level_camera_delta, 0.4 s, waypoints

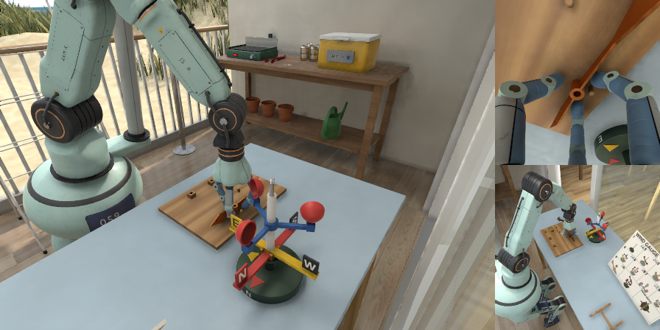R -43 451 556, 0 100 0, 77 0 -63, 39, tips 0 -27 147, 24 14 147, -24 14 146. Base. Camera 1240, -1 51 86, 100 2 0

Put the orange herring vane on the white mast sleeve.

R500500500500500500489t500505500i495497500m504498500 B500500500
